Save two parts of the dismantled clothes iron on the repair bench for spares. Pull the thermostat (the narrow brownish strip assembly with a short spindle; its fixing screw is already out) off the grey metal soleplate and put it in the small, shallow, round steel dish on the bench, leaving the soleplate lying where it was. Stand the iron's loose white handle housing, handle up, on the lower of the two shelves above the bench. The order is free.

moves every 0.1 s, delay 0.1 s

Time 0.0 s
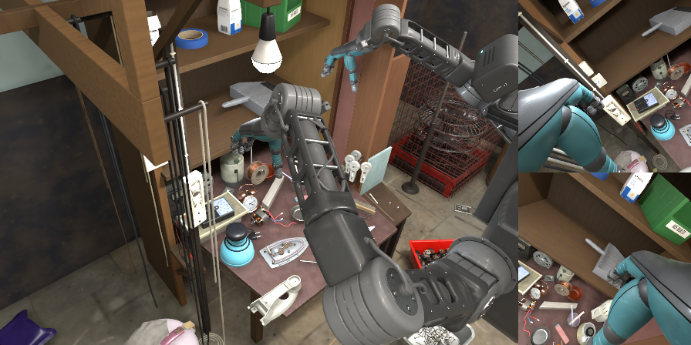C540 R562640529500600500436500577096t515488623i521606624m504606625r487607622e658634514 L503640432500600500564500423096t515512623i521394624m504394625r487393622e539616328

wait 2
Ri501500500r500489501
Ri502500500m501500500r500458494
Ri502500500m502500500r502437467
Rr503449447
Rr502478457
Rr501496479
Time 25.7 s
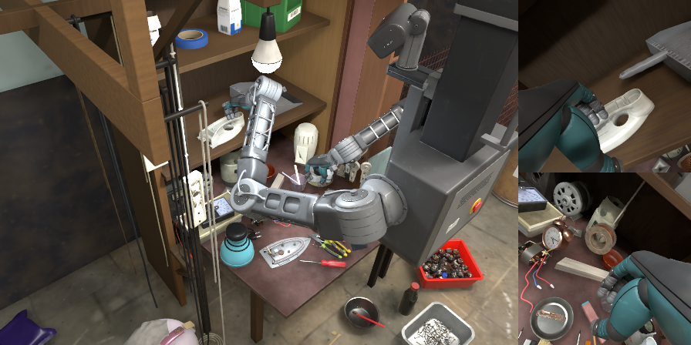C540 R557754545500600499426500567031t515524624i524570626m506570625r490540566e653677570 L490695557489599510572515432061t515491624i521416625m504416625r487415621e499693455

L520498496499497499500
L509499498
hold
hold
hold
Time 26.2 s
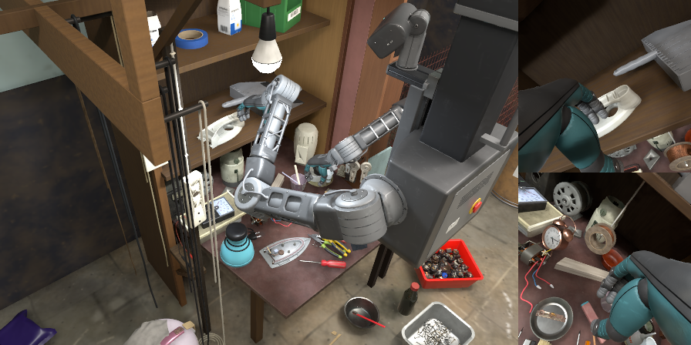C540 R557754545500600499426500567031t515524624i524570626m506570625r490540566e653677570 L499694554489599509576514436062t515492624i521415625m504415625r487414621e501695458

hold
hold
hold
hold
hold
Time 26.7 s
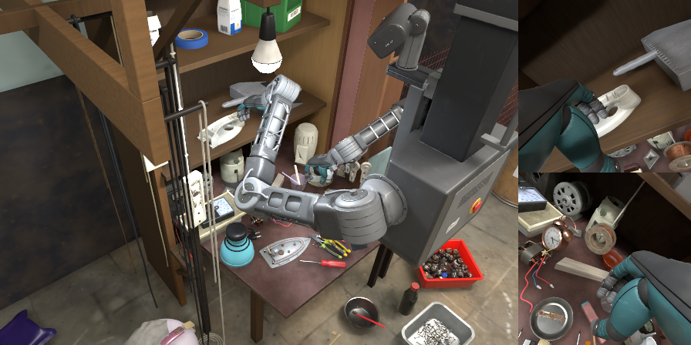C540 R557754545500600499426500567031t515524624i524570626m506570625r490540566e653677570 L499694555490599509576514436062t515492624i521415625m504415625r487414621e502695458

hold
hold
hold
hold
hold
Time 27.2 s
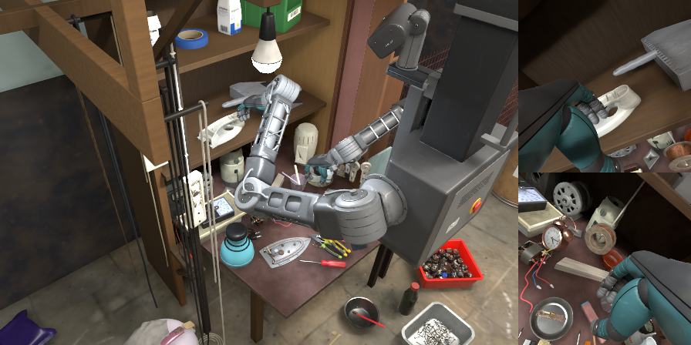C540 R557754545500600499426500567031t515524624i524570626m506570625r490540566e653677570 L499694555490599509576514436062t515492624i521415625m504415625r487414621e502695458

done
